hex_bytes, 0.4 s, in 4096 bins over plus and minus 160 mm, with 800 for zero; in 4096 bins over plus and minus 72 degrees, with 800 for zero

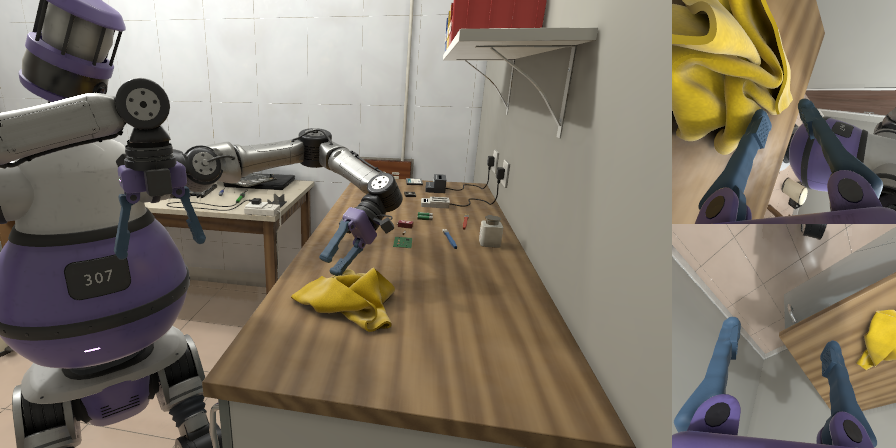R -270 244 623, 0 100 0, 83 0 55, 100. L -3 372 840, -57 59 -58, -41 -81 -42, 36. Camera 1340, 0 32 95, 100 -1 0

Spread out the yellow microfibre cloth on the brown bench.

8008008008008008000007F87EB9B4800800800A2E
